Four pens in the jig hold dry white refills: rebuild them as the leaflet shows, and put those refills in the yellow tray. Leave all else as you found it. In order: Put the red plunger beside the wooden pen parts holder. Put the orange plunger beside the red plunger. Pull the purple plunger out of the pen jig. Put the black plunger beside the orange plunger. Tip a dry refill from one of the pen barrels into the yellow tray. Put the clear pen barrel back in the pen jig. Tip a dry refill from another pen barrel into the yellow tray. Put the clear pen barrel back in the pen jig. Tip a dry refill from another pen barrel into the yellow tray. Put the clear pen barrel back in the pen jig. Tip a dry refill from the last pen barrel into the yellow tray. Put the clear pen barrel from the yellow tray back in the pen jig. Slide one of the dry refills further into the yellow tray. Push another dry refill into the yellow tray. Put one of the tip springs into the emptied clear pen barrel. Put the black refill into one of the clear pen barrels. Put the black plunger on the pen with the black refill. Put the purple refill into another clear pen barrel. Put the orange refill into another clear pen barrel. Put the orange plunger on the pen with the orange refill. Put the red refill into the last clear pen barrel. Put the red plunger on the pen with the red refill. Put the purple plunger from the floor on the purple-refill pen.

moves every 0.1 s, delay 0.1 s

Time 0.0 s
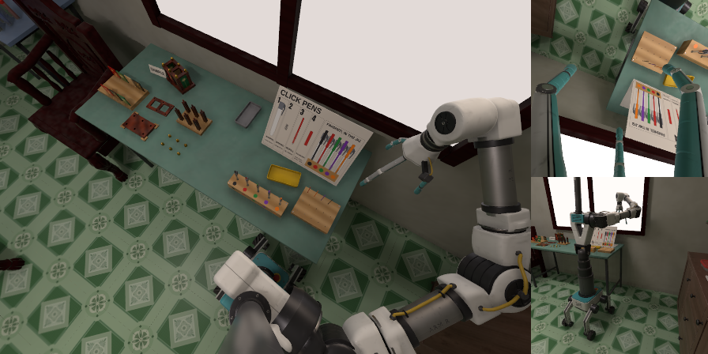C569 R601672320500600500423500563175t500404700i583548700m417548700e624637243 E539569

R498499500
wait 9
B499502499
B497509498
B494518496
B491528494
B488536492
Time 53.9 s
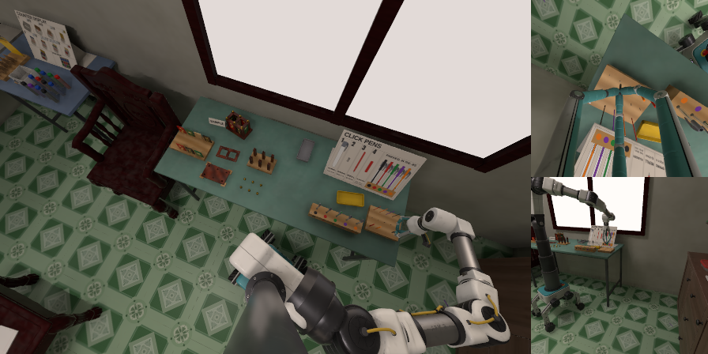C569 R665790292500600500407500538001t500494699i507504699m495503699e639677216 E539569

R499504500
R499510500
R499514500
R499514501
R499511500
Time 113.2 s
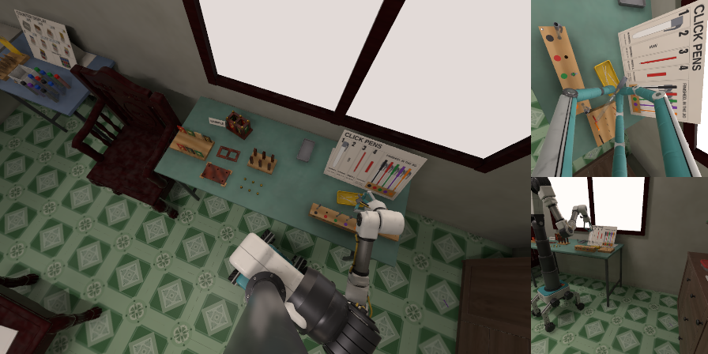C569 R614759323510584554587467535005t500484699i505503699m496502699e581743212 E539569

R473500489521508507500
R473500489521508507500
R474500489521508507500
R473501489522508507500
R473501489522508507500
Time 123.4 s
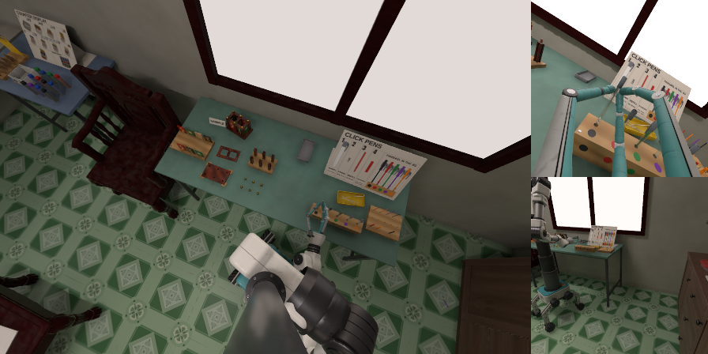C569 R573780323528500596596499472005t500484699i505503699m496503699e542739173 E539569

R504447502491488494500
R508448503489484491500t500505499i495496498m505495498
R513455503487482490500
R517467505487482489500m506496498
R521475507487482489500m507496497
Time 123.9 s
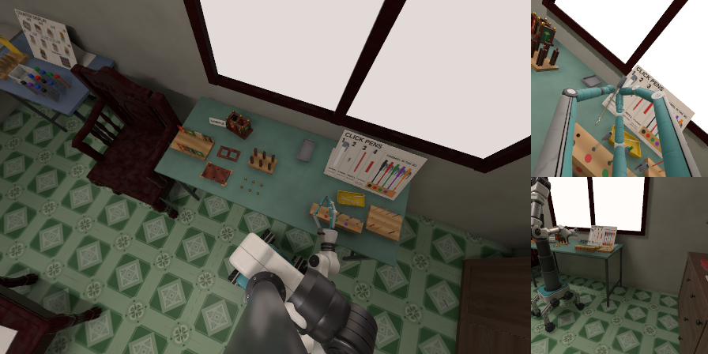C569 R575763324512510599599488489005t500484699i505503699m496502699e535736169 E539569

R523484509488482489500
R525489511488482488500
R526494511488483487500
R527496512488484487500i494497497
R526498512487484486500
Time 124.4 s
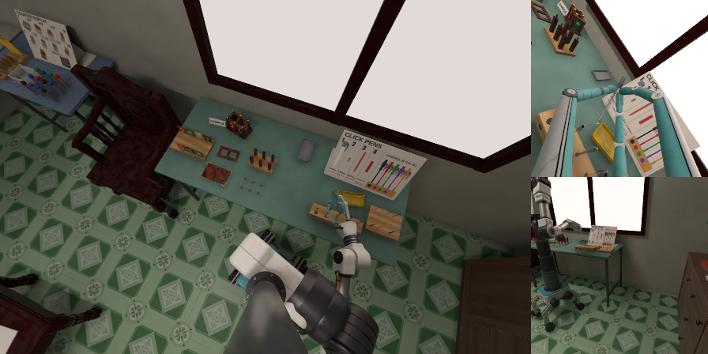C569 R584757327488530595593471521005t500484699i505502699m496502699e560737172 E539569

R526498512487484486500
R525498512487485486500e567484525
R525497512487486485500e560483527
R524497512487486485500e554483530
R524496512487486484500
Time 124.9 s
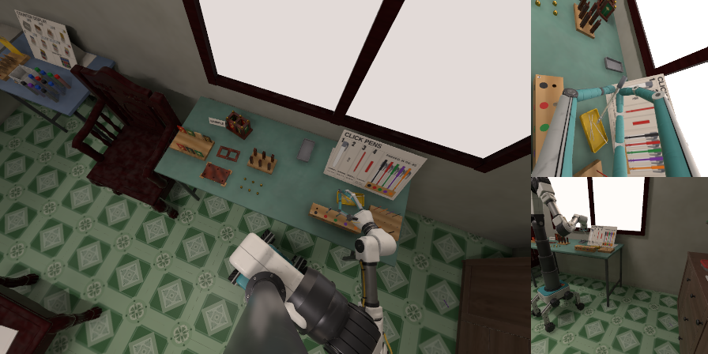C569 R594758332477551583578459547004t500484699i504503699m497503699e588732182 E539569

R523497511487487484500
R522497511487488483500
R521497511486488483500
R521497512486489483500
R521498512485489484500
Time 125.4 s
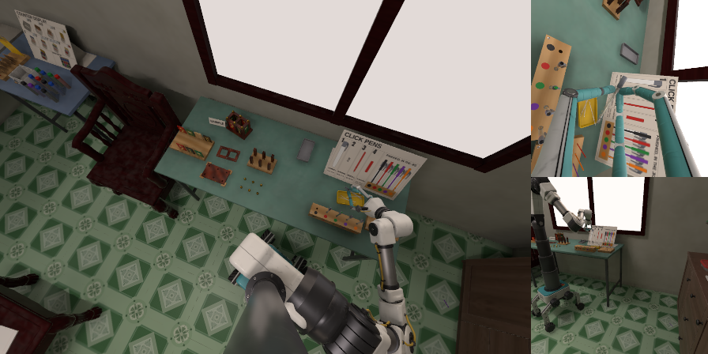C569 R604759336477571567557454568005t500484699i505503699m496503699e607725197 E539569

R519498512485490483500
R518498512485490483500
R517500512485490483500
R517503511485491483500
R516507510485491483500
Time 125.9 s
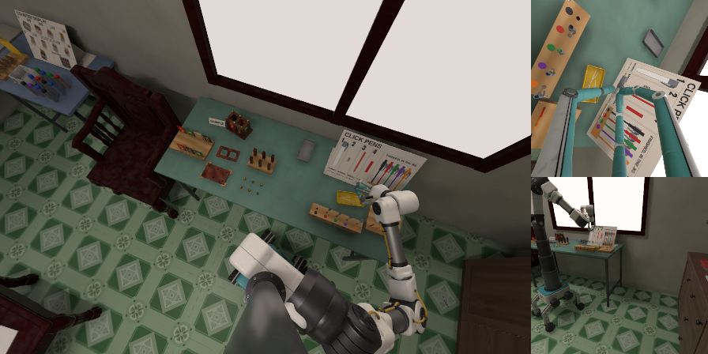C569 R614760339488588547534460585005t500484699i505503699m496503699e616719215 E539569

R514514510484492483500
R512520509484492483500
R509530509484493484500
R506540507484493484500
R502552506484493485500
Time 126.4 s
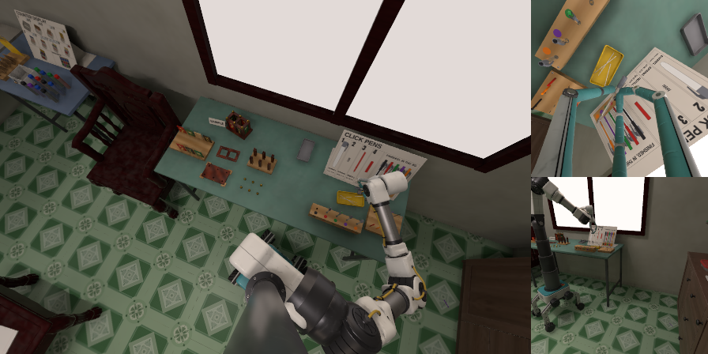C569 R621769341506597525515475596005t500484699i505503699m496503699e618715232 E539569

R499560504485493485500
R498564503486494486500
R497562502487494487500t500502499i494498498m506498498
R497550502489496490500t500499501i500502501m500502501
R497537501492497493500t500501501i498500501m501502501
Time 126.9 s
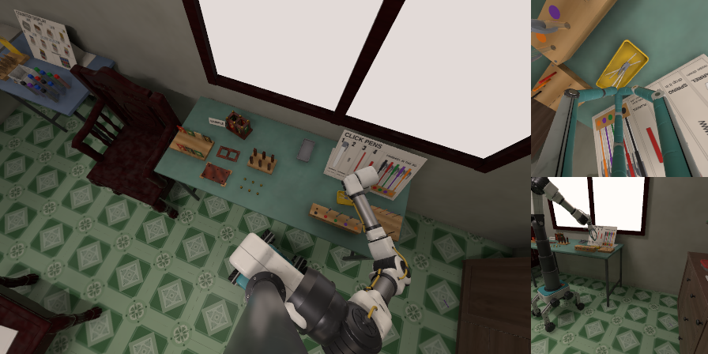C569 R623795341524597504503495600000t500489698i505501698m497499699e610718246 E539569

R498520500496498496500
Rt500503501i496499500
Rt500504500
Rt500505500
Rt500505500
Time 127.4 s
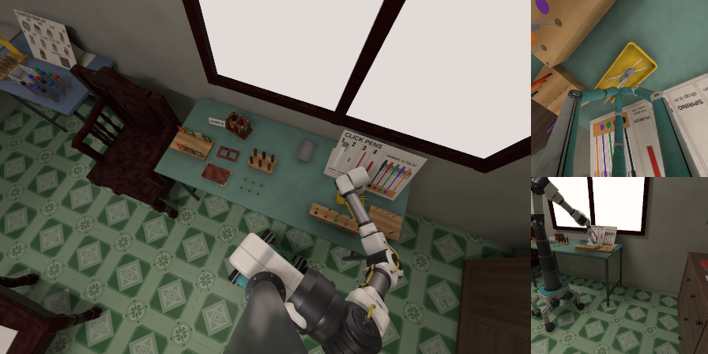C569 R623803341528596500500500600000t500491700i505503701m495501700e606720251 E539569

Rt500505500
Rt500503499i494496498m506497498
Rt500506497i490494495m510494496
R498498500t500506497
Ri490494496m510495496
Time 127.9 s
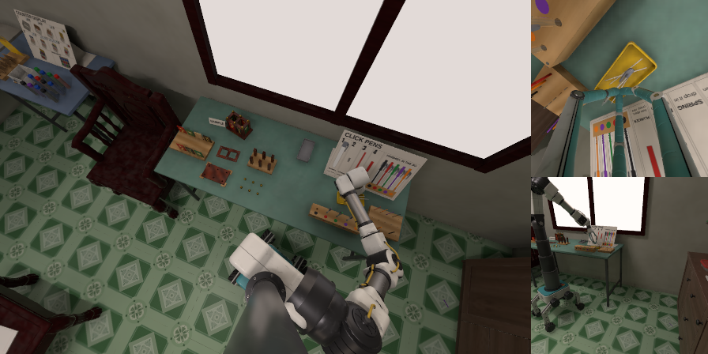C569 R623803341528596500500500600000t500494700i504503700m495502700e606720250 E539569

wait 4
Ri491495496m509496496
Rt500492502i503502501m497503501
Rt500473506i529517507m471517507
Rt500437506i561535505m440536505
Rt500429499i568539497m432539497
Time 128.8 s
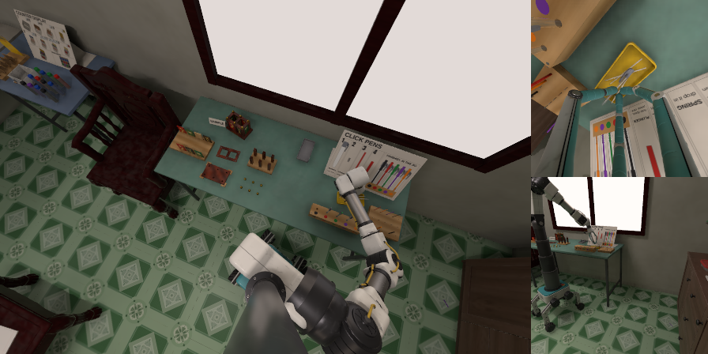C569 R623802341528596500500500600018t500482703i512507703m487507703e606720251 E539569

Rt500455496i547527492m453527492
Rt500473494i522513493m478513493
hold
hold
Rt500501499i498499500m502499500
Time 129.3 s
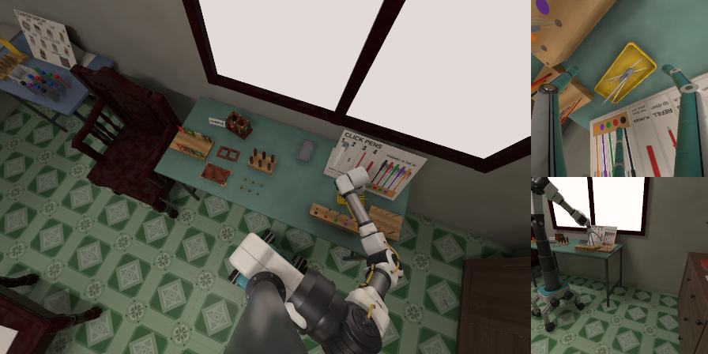C569 R623802341528596500500500600175t500405700i583548700m417548700e606720251 E539569

Rt500508500i493496500m508496500
Rt500511500i490494500m511494500
Rt500511500i491494500m510494500
Rt500511500i491495500m510494500
Rt500511500i490495500m510494500
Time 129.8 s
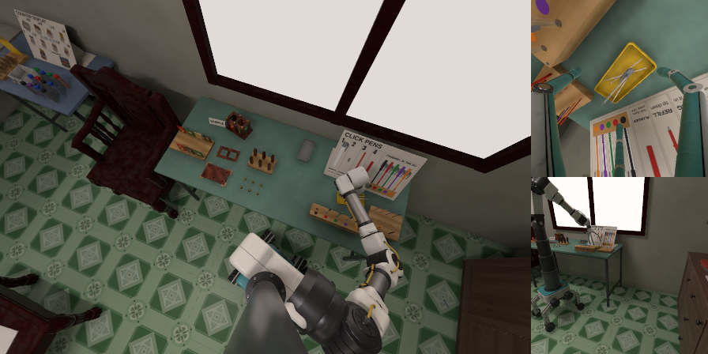C569 R623802341528596500500500600154t500416700i573542700m429542700e606720251 E539569

Rt500511500i490495500m510494500
Rt500511500i491494500m510494500
Rt500511500i491494500m510494500
Rt500511500i491494500m510494500
Rt500511500i490495500m510494500
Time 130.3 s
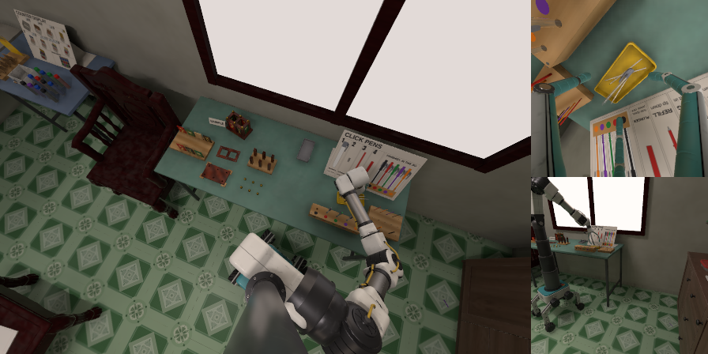C569 R623802341528596500500500600117t500435700i557533700m445532700e606720251 E539569

Rt500511500i490495500m510494500
Rt500511500i490494500m510494500
Rt500511500i490494500m510494495
Rt500512490i490494493m510494485
Rt500512479i489494482m510494474
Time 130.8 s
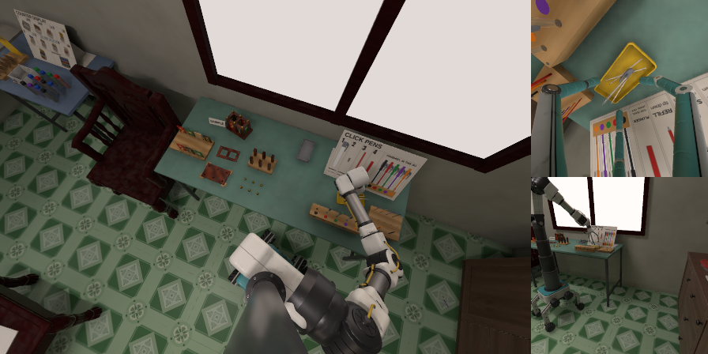C569 R623802341528596500500500600080t500453700i541524700m462522698e606720251 E539569

Rt500512471i490494472m510495475
Rt500511479i491495476m509495484
Rt500511490i492495487m508495494
Rt500510498i492495496
Rt500505500i495497500m504498500
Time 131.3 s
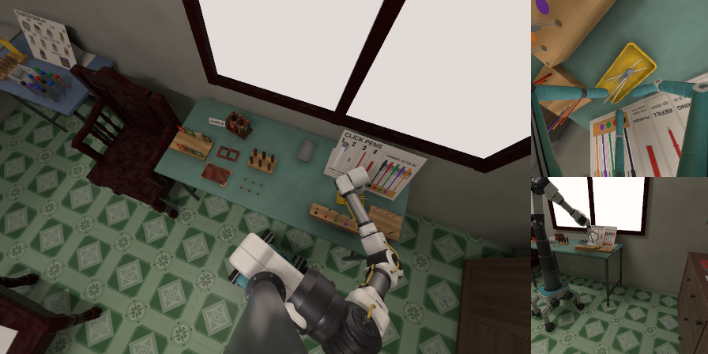C569 R623802341528596500500500600038t500474668i523513668m479512667e606720251 E539569

Rt500504500i495498500m503498500
Rt500502499i498499499m503499499
Rt500504498i496498498m504498498
R499500499t500501500i499499500m501500500
R501504499502502502500t500499501m499500501
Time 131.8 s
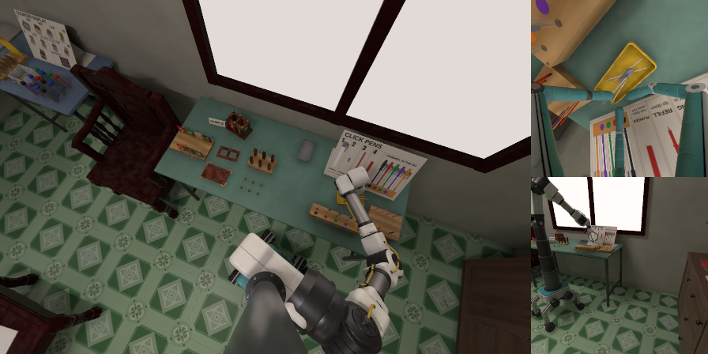C569 R623802341528596500500500600023t500482667i516509667m485509666e606720251 E539569

R504510499504503504500
R507514499506504506500
R507517499507504507500
R508517500507505507500
R507516500507505507500
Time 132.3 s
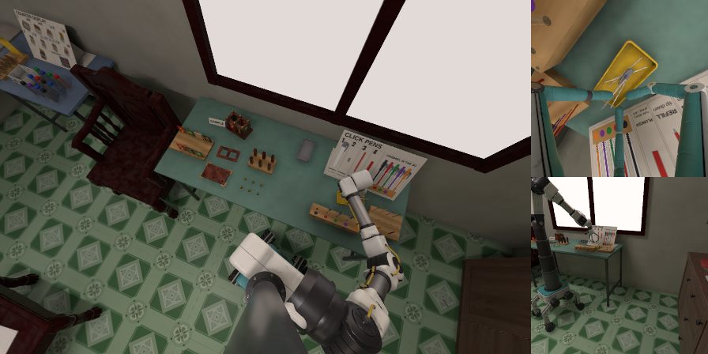C569 R624807341523597504505495600024t500482668i516509667m484509667e606721248 E539569

R507515500507504506500e503501492
R506514499506503506500
hold
R501503500502501502500
hold
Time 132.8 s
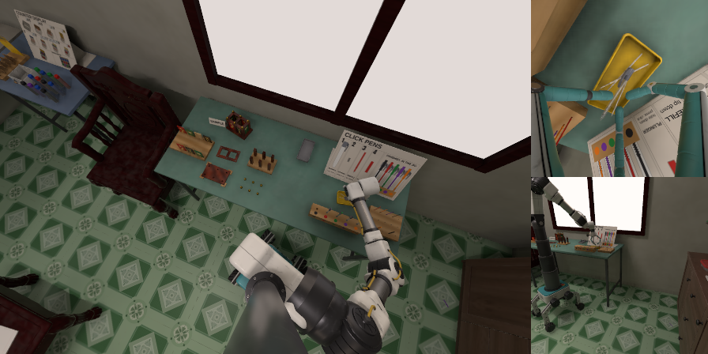C569 R627814342514598512511487599024t500482668i516509667m484509667e607722244 E539569

hold
hold
R499505501
R499510501
R500514502
R500512502
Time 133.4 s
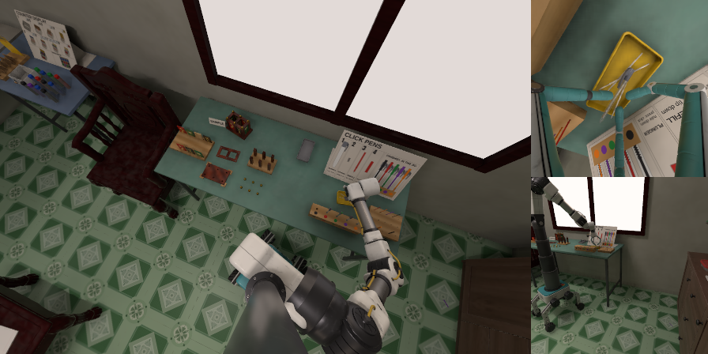C569 R627816342514598512511486598024t500482668i516509667m484509667e606722245 E539569

R501510501
R500507501
R499504501
R499502500
hold
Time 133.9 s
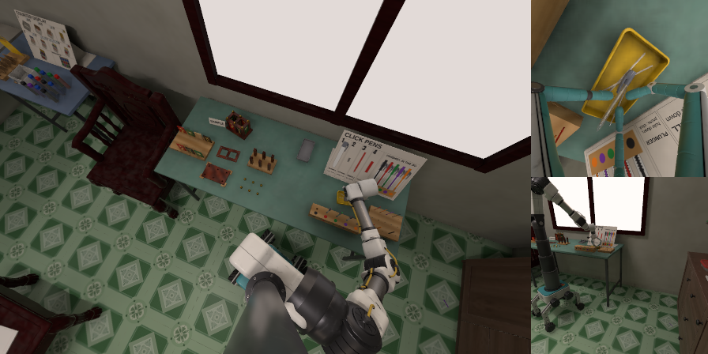C569 R628821343514598512511486598024t500482668i516509667m484509667e604723247 E539569

R499499499t500503500i498499500m502499500
Rt500505500i496498500m504498500
Rt500505500i496498500m504498500
Rt500505500i496498500m504498500
Rt500505500i496498500m504498500
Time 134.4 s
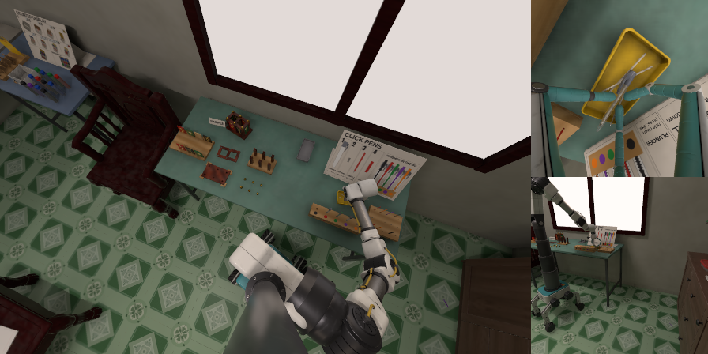C569 R628821343514598512511486598016t500486668i512507667m487507667e604723247 E539569

Rt500502500i496497500m504498500
Rt500499500i496497500m504497500
Ri496496500m504497500
Ri500499499m504497499
Rt500503498i498499498m501499499
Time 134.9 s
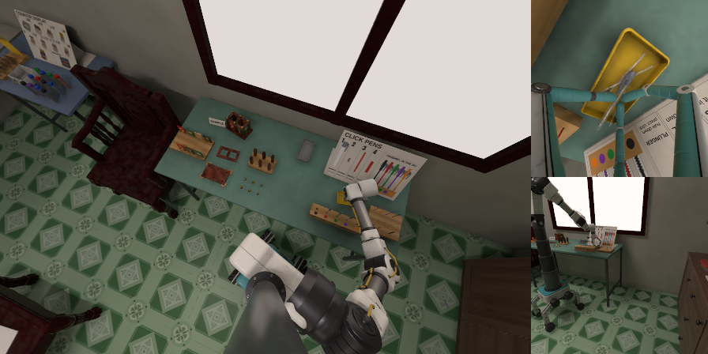C569 R628821343514598512511486598008t500487668i508505668m493505668e604723247 E539569

Rt500505497i497498497m501498498
Ri497497498
Rt500503499i498497499
hold
hold
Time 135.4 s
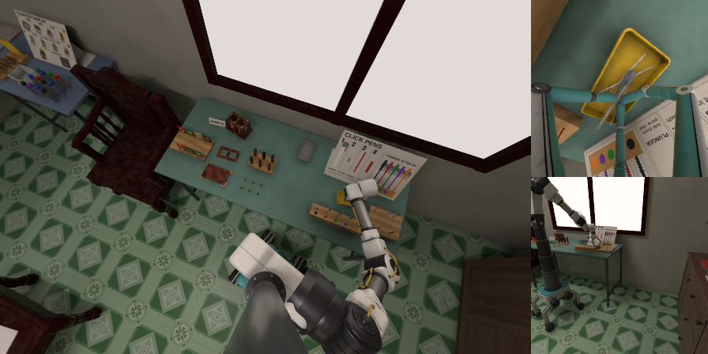C569 R628821343514598512511486598006t500488667i506505667m494505667e604723247 E539569

R499497500
R499496500
R499493500
R499491500
R499489500
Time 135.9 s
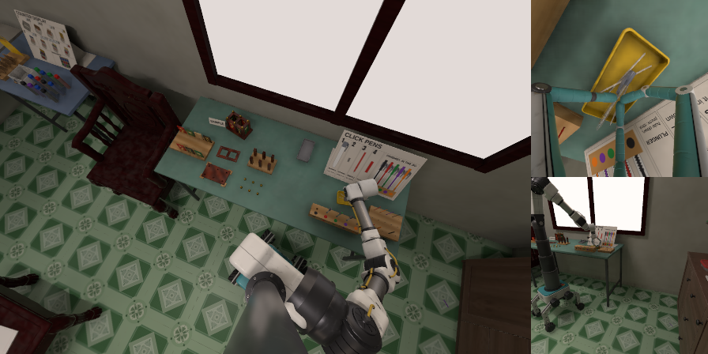C569 R628820343514598512511486598005t500489667i506505667m494505667e605723246 E539569

R499488500
R498487500
R499487500
R499488500i500497500m501497499
R499490500
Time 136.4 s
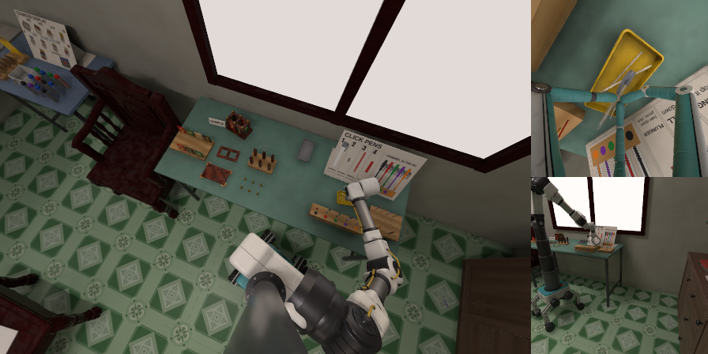C569 R628816342514598512511486598005t500489667i506505667m494505667e606722245 E539569

hold
hold
hold
hold
R499497498497501499500
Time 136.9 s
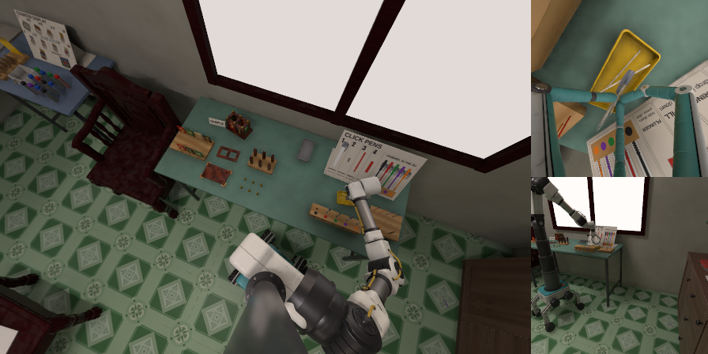C569 R628813343514598512511486598005t500488667i506504667m494504667e607722245 E539569

R499496496495502497500
R498495494492503495500
R498496492491504495500
R498495492490504494500
R499495492490504494500t500504498i500497499m500497499
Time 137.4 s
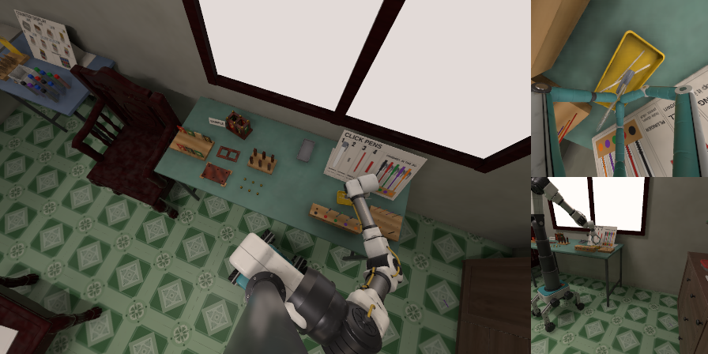C569 R628812340518598504514493599005t500488667i506504668m494504667e606721248 E539569

R499495494491504492500
R498495495492503491500
R496496497494502489500
R495496499496501487500
R495497500497500486500
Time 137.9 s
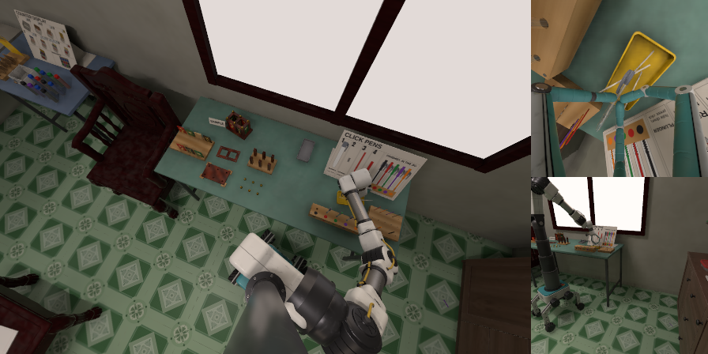C569 R628811337529595491519503598005t500488667i506504667m494504667e602721254 E539569

R495497500498500486500
R495497500498500486500
R496497500498500486500
R496498500498500488500
R497498500499500490500
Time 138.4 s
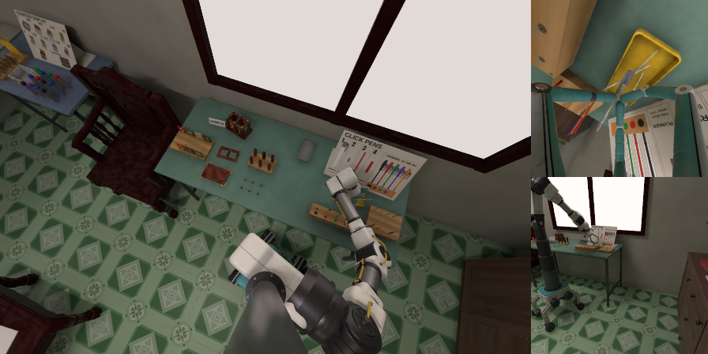C569 R628809337547587488520503598005t500488667i506504667m494504667e598723257 E539569

R498498500e498499505
hold
R499498500500500499500
hold
hold
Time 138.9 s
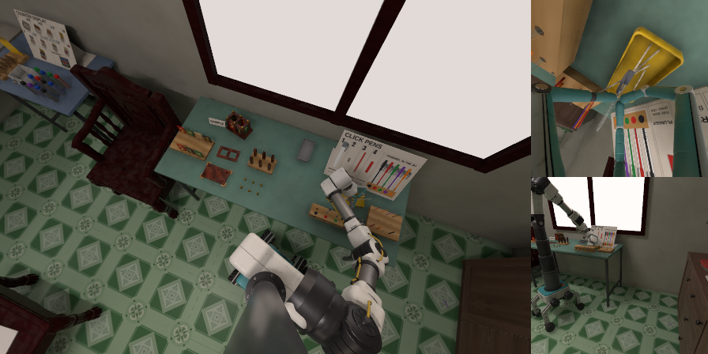C569 R629809337555583487520502598005t500488667i506504667m494504667e596723259 E539569

hold
R501502500500500504500
R503505499501500507500
R505507499502500511500
R505508499502500513500
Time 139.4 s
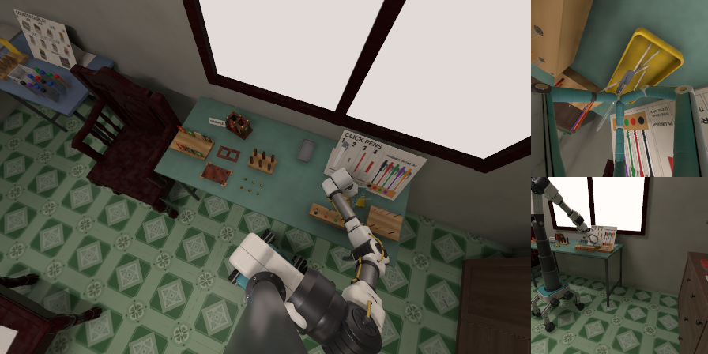C569 R629810337552585487520503598005t500488667i506504667m494504667e597723258 E539569

R505509499502500514500
R505509499502500514500
R506508498502500513500
R509506498502500511500
R513501498502500508500
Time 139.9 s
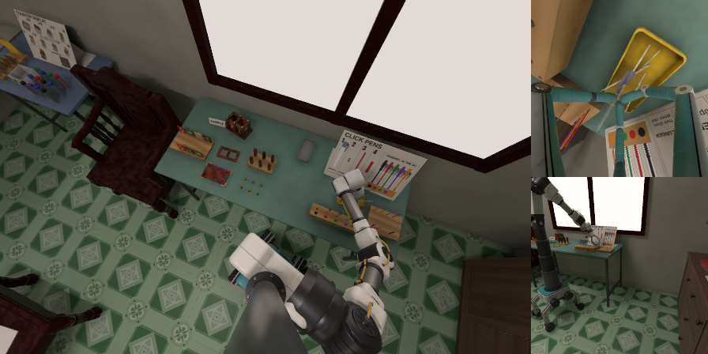C569 R630815336534593489519504598005t500488667i506504667m494504667e601721256 E539569

R517496497
R521492497
R523491496
R523491496
R521491496
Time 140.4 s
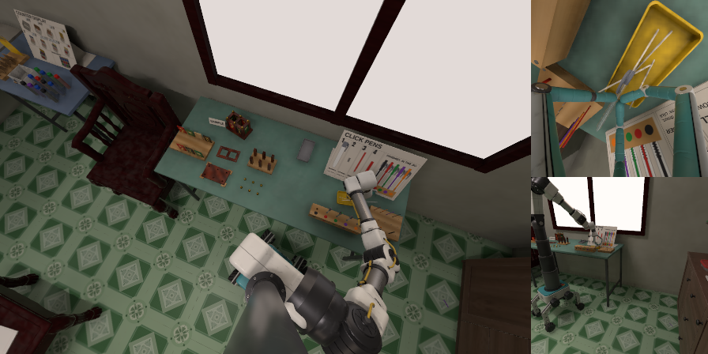C569 R638814335528596491519504598005t500488667i506504667m494504667e604719255 E539569

R520491496
R518492497
R513494498
hold
hold
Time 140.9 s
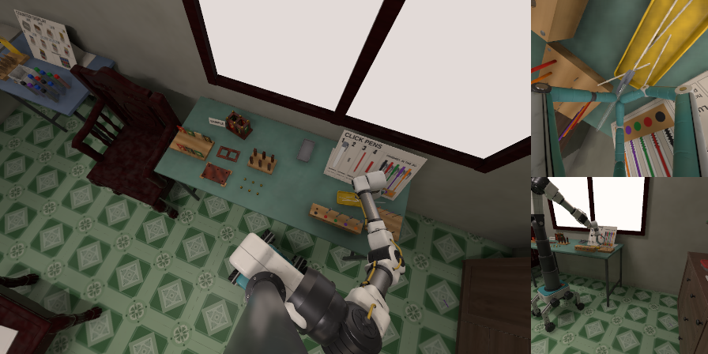C569 R646811334528596491519504598005t500488667i506504667m494504667e607717254 E539569

hold
hold
hold
hold
R498486499502501501500
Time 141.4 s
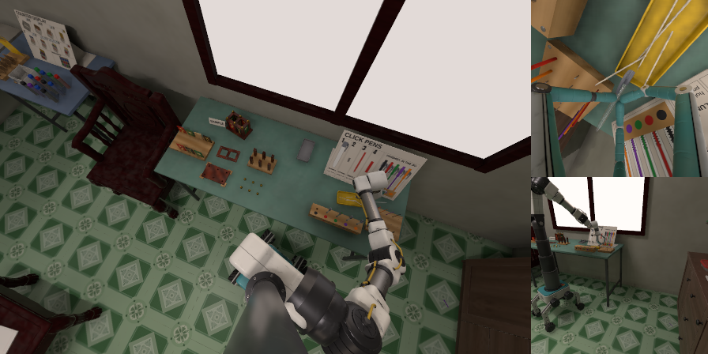C569 R647811334528596491519504598005t500488667i506504667m494504667e607717254 E539569

R499472499504501503500
R500454498508503505500e525490473
R501442497510503507500
R501433497511504508500
R500430497511504509500i500497498
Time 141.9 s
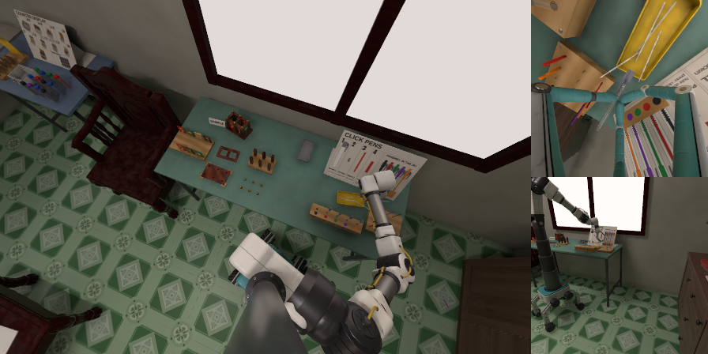C569 R647799334523597498522497598005t500488667i506504667m494504667e614714246 E539569

R497430497513505510500i499497498m501497498
R493433496515506512500i499496498m502496498
R488442495516507513500
R484452494517507514500e511496463
R480466494517507515500
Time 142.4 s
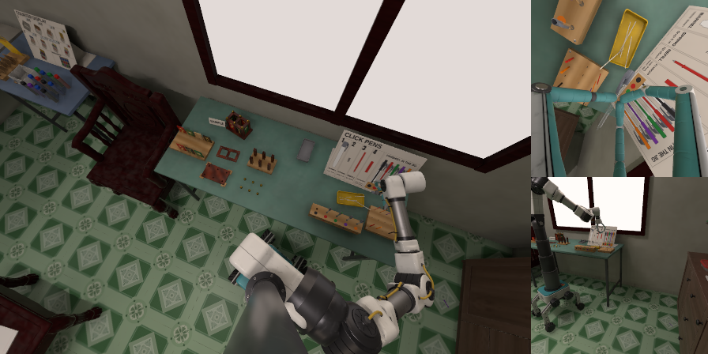C569 R644771334509598517531481593005t500488667i506504667m494504667e622710232 E539569

R477475494517508515500
R474484494517508516500t500503499i496500499m503500499
R472489494517508515500
R470494494517509515500t500503502i496500502m503500502
R469497494516509515500t500503502
